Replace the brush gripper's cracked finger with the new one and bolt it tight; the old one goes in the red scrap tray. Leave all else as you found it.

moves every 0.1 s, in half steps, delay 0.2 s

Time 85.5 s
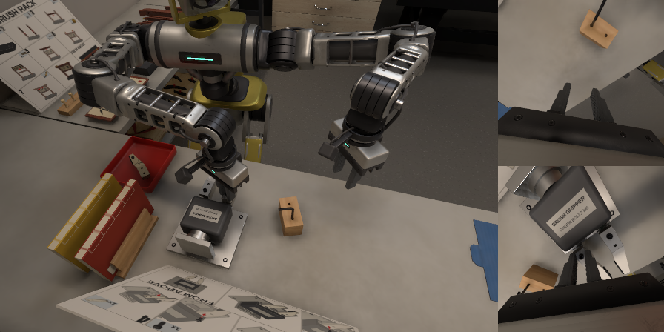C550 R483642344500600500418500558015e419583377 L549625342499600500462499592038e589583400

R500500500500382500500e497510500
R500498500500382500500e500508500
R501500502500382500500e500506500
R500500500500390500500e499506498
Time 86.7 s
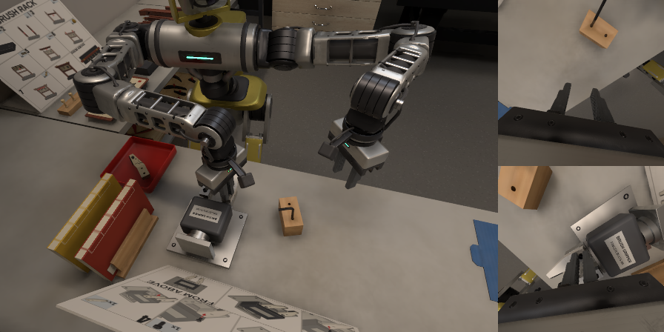C550 R483642344500600500440500420008e419587376 L549625342499600500462499592038e589583400

R500502500500508500497
R500500500500550500500
R500500500500594500500
R500500500500614500500e500490503
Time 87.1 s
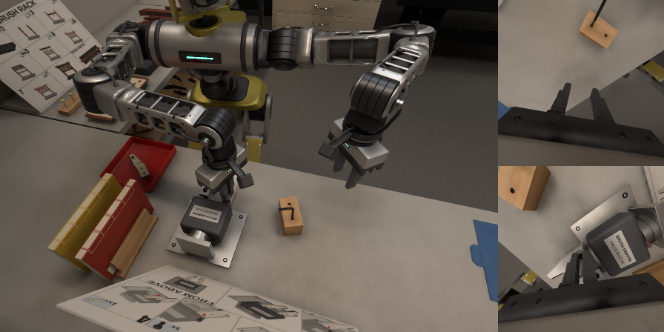C550 R483642344500600500438500422008e419587376 L549625342499600500462499592038e589583400

R500500500500618500500e500486503
R500500500500618500500e501488502
R500500500500618500500e501490502
R500502500500618500500e502490503
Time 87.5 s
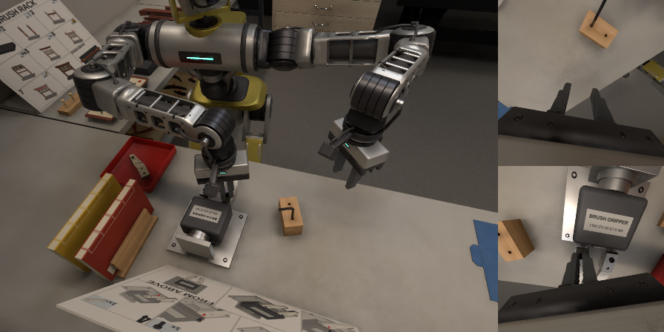C550 R483642344500600500400500501007e419585376 L549625342499600500462499592038e589583400

R500502500500618500500e504490502
R500502500500618500500e504490502
R500502500500618500500e504488502
R502502499500618500500e504488502
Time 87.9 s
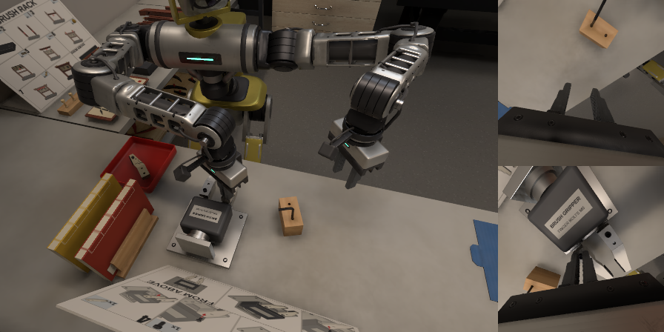C550 R483642344500600500438500579007e419583377 L549625342499600500462499592038e589583400

R502502499500618500500e505488504
R502502499500618500500e505488504
R500502500500618500500e505488504
R500502500500618500500e505486504
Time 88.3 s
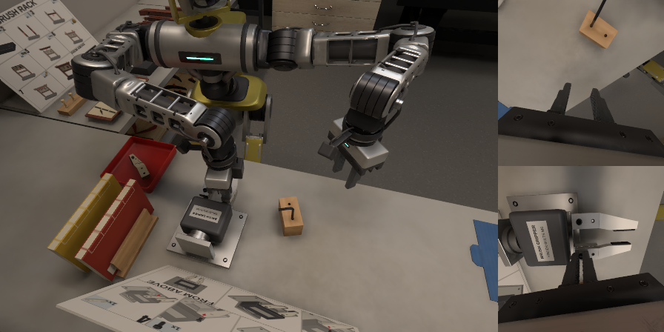C550 R483642343500600500523500597007e420580377 L549625342499600500462499592038e589583400

R502502499500618500500e505486504
R502502499500618500500e506486505
R500502500500618500500e506484505
R500502500500618500500e505484506
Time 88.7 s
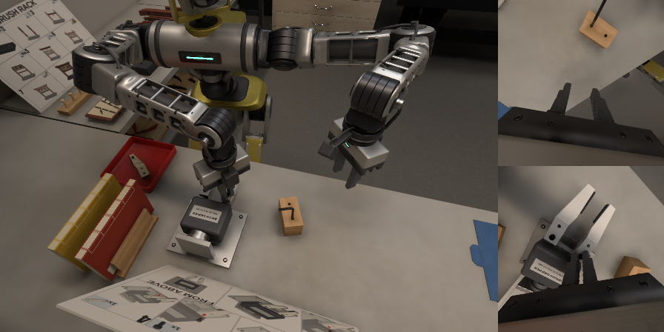C550 R483642343500600500590500543007e421577378 L549625342499600500462499592038e589583400

R500502500500616500500e508482507
R500502500500616500500e509482508
R500502500500618500500e509482508
R500502500500618500500e509482508
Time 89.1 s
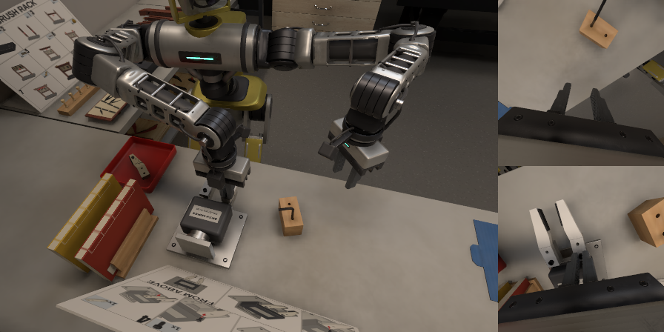C550 R483642343500600500590500457007e423573380 L549625342499600500462499592038e589583400

R500502500500618500500e512482509
R500502500500618500500e513482511
R500502500500610500500e513482511
R500502500500568500500
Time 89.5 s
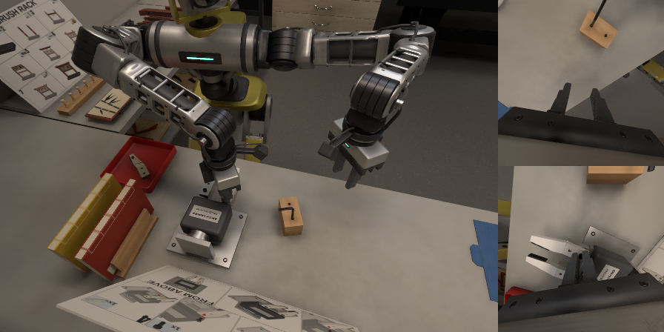C550 R483642344500600500533500406007e425569382 L549625342499600500462499592038e589583400

R500502500500524500500
hold
hold
R500502500500498500508
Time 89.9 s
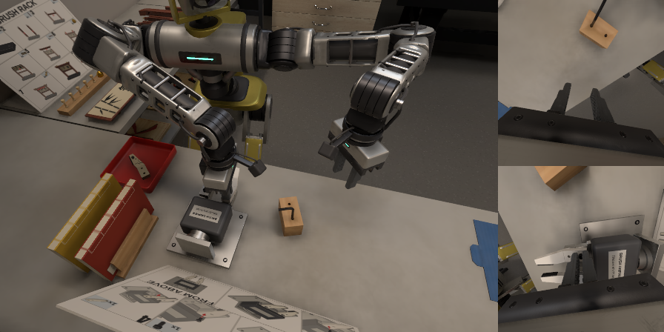C550 R483642344501600500480500402007e426566383 L549625342499600500462499592038e589583400

hold
hold
R500498500
R500498500500492500500
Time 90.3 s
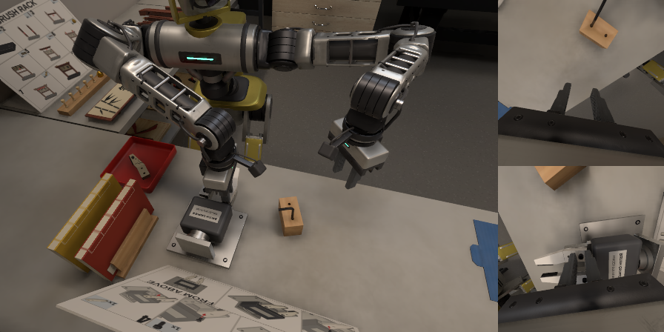C550 R483642344500600500480500402015e426567383 L549625342499600500462499592038e589583400

R500498500498450501500
R499500498500406500500
R499500498500386500500e487520489
R499500498500382500500e491516492
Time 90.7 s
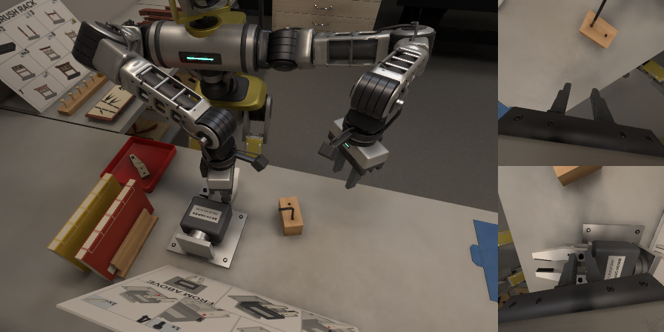C550 R483642344500600500507500400015e426567383 L549625342499600500462499592038e589583400

R501500502500382500500e491518492
R500500500500382500500e491520492
R500502500500382500500e491520492
R500500500500382500500e492518493
